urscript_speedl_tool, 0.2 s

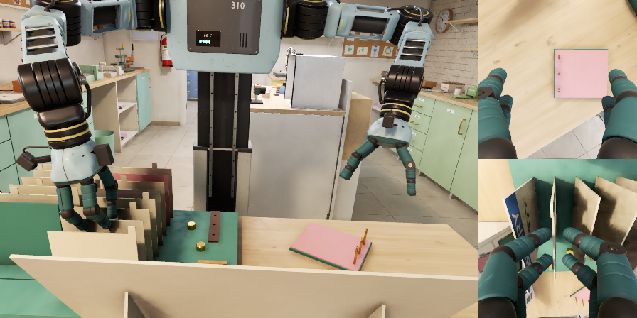R -224 283 481, 17 98 5, 0 -5 100, 12, tips 19 -14 131, 19 14 131, -19 14 131, -19 -14 131. L 306 261 636, -23 91 -36, -84 0 54, 112, tips 18 66 131, 19 -66 131, -19 -66 131, -19 66 131. Base. Camera 441, 1 33 94, 100 -4 0

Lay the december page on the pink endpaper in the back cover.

speedl(in_tool([0.000, 0.000, 0.000, 0.00, 0.00, 0.00]), a=5) # right
rq_move(227) # right
set_thumb([0.000, 0.000, 0.000]) # right
set_index([0.000, 0.000, 0.000]) # right
set_middle([0.000, 0.000, 0.000]) # right
set_ring([0.000, 0.000, 0.000]) # right
speedl(in_tool([0.000, 0.000, 0.000, 0.00, 0.00, 0.00]), a=5) # left
rq_move(0) # left
set_thumb([0.000, 0.000, 0.000]) # left
set_index([0.000, 0.000, 0.000]) # left
set_middle([0.000, 0.000, 0.000]) # left
set_ring([0.000, 0.000, 0.000]) # left
set_base([0.000, 0.000, 0.00])
